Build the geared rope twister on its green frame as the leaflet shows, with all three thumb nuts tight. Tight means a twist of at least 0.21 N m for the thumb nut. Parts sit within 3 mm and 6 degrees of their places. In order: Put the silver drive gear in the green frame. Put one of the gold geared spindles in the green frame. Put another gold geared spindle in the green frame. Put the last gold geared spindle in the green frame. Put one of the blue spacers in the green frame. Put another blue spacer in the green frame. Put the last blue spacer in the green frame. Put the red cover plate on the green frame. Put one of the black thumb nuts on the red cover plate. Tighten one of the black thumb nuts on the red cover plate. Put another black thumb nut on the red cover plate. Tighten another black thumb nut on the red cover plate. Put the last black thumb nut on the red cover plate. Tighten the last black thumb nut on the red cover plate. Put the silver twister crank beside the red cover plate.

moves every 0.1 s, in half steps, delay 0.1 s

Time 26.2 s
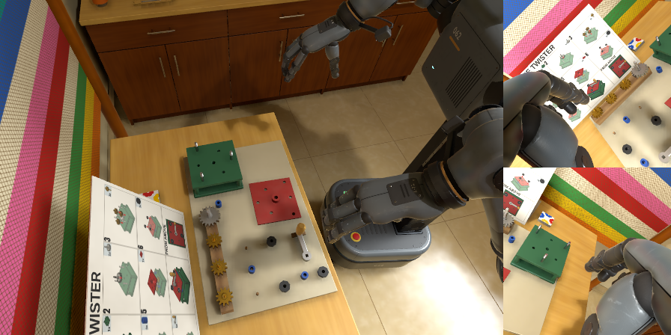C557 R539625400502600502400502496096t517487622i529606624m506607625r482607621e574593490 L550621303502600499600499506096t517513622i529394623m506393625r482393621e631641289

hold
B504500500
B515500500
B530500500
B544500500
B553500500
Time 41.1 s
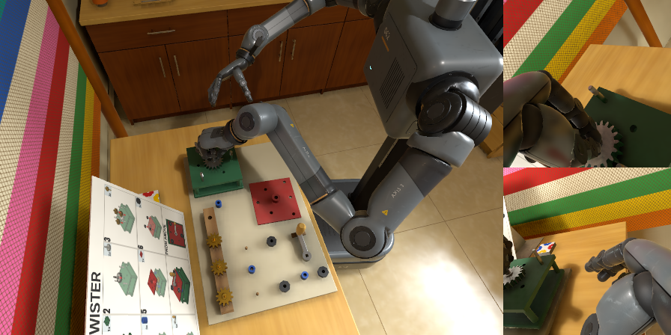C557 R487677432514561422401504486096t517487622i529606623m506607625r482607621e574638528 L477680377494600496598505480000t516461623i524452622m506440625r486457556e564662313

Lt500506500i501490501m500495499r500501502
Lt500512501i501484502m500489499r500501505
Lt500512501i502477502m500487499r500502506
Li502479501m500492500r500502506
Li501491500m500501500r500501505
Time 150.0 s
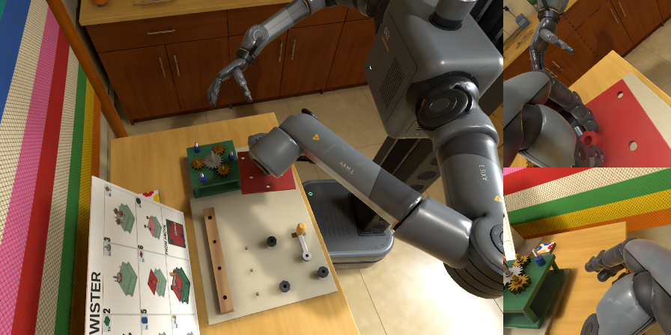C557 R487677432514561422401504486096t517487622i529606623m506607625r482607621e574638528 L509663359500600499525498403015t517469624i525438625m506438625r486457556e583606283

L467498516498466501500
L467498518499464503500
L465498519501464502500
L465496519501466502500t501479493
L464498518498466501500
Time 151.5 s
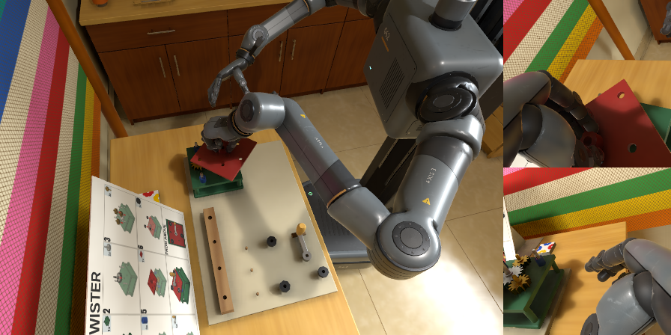C557 R487677432514561422401504486096t517487622i529606623m506607625r482607621e573638528 L483663373501600499595498469014t516469624i525439624m506438625r486457556e560622293

L475496513500466500500
L479498511500464500500
L480500510498464501500
L483502511498466501500
L488504507500466500500
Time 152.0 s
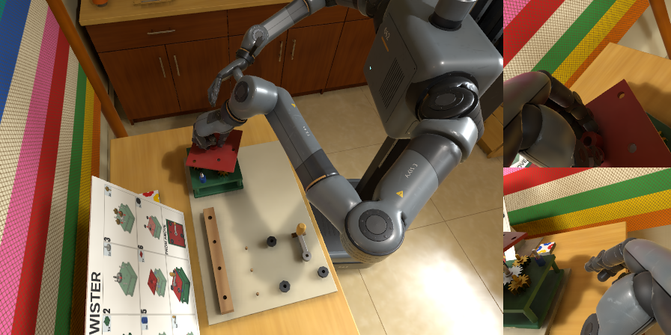C557 R487677432514561422401504486096t517487622i529606623m506607625r482607621e573638528 L477663376502600499600498501014t516469624i525439624m506438625r486457556e551626301

L491506505500466500500
L495508503500470500500e480504522
L497510502498474501500
L498508501498480501500
L500506500500484500500
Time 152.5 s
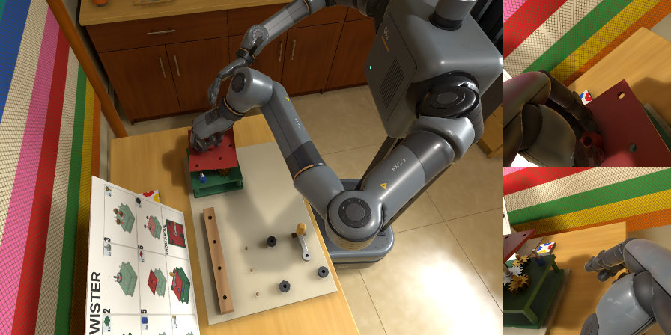C557 R487677432514561422401504486096t517487622i529606623m506607625r482607621e574638528 L476666377502600499596499527014t516469624i525439624m506438625r486457556e546629307

L502504499500490500500
L502504499500494500500
hold
hold
hold
L501498502497500499500
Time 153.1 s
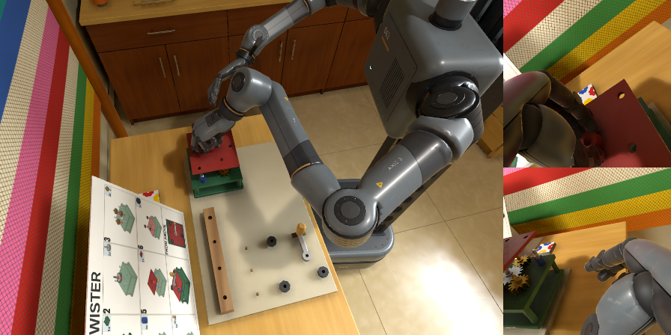C557 R487677432514561422401504486096t517487622i529606623m506607625r482607621e574638528 L476667377502600500594498533014t516469624i525439624m506438625r486457556e546630308

L502500503494500499500
L502502503494500499500
L501502502496498500500
L501504502
L501504502t503479493i499509497m500512494
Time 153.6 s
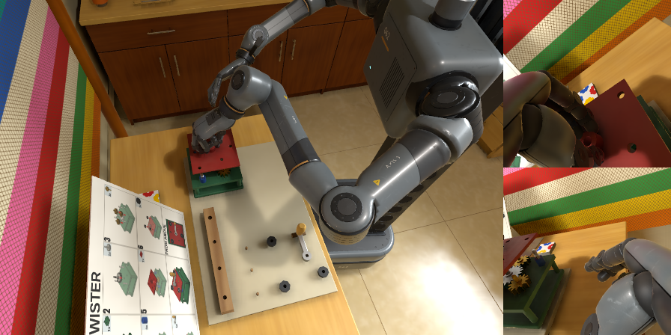C557 R487677432514561422401504486096t517487622i529606623m506607625r482607621e574638528 L476668378502600496594499534014t516469624i525439624m506438625r486457556e545630310

L502504499
L502504499
L500506500
L500508500
L500508500
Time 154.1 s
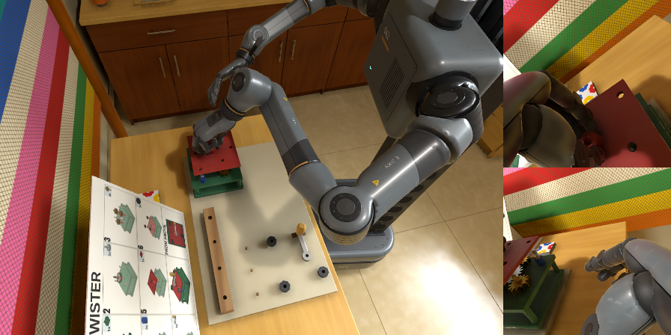C557 R487677432514561422401504486096t517487622i529606623m506607625r482607621e574638528 L476670378502600496594499534014t517469624i525439624m506438625r486457556e545631309

L501508502
L503508501
L502506499
hold
hold
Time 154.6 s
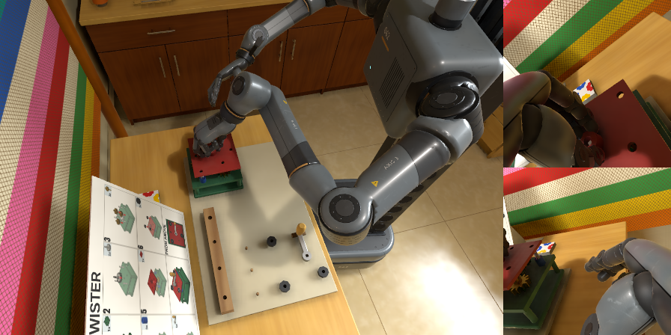C557 R487677432514561422401504486096t517487622i529606623m506607625r482607621e574638528 L476673378502600496594499534014t517469624i525439624m506438625r486457556e545632310

hold
L500498500502502499500
L502500499503504498500
hold
L501502502
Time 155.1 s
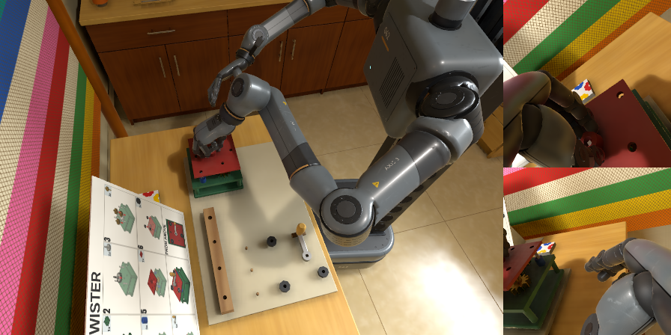C557 R487677432514561422401504486096t517487622i529606623m506607625r482607621e574638528 L476673377503600497595498532014t517469624i525439624m506438625r486457556e546632309

hold
L501502502
hold
L502502499
hold
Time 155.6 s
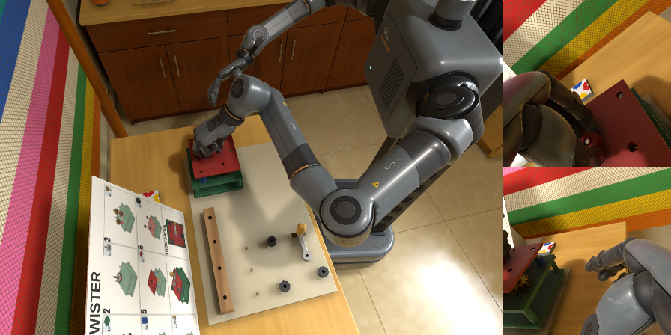C557 R487677432514561422401504486096t517487622i529606623m506607625r482607621e574638528 L476674378503600497595498532014t517469624i525439624m506438625r486457556e546632309

L500500500
L500500500
hold
hold
L500498500
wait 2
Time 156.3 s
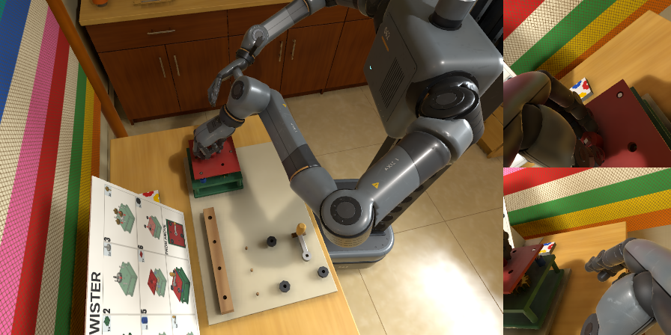C557 R487677432514561422401504486096t517487622i529606623m506607625r482607621e574638528 L476675378503600497595498532014t517469624i525439624m506438625r486457556e546633309

L503500501
L502502499t501479493
L502502499
L500500500
L500502500
L500502500
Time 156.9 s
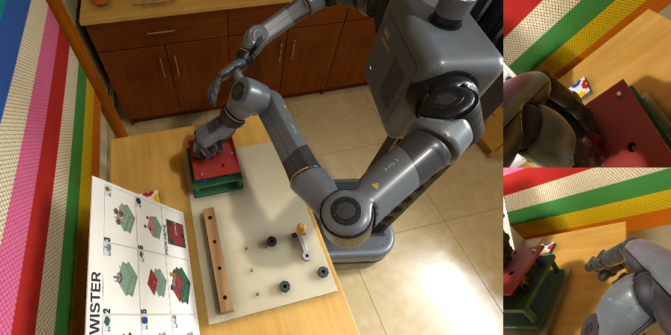C557 R487677432514561422401504486096t517487622i529606623m506607625r482607621e574638528 L476676377503600497595498532014t517469624i525439624m506438625r486457556e546633309

hold
L501500502
L500502500
L502502499
L502500499
